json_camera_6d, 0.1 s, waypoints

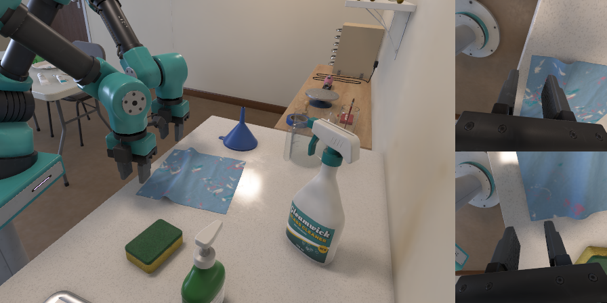R -217 51 689, -6 86 51, 97 17 -19, 37. L -165 -51 862, -5 86 51, 97 17 -19, 34. Camera 1373, 5 -86 -51
{"right": {"position": [-0.217, 0.051, 0.689], "rotation": [0.247, -0.479, 0.842, 0.967, 0.172, -0.187], "gripper": 0.037}, "left": {"position": [-0.165, -0.051, 0.862], "rotation": [0.252, -0.482, 0.839, 0.966, 0.169, -0.193], "gripper": 0.034}}

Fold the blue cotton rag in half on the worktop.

{"right": {"position": [-0.216, 0.088, 0.714], "rotation": [0.249, -0.479, 0.842, 0.967, 0.172, -0.188], "gripper": 0.036}, "left": {"position": [-0.163, -0.014, 0.887], "rotation": [0.247, -0.483, 0.840, 0.968, 0.165, -0.189], "gripper": 0.034}}
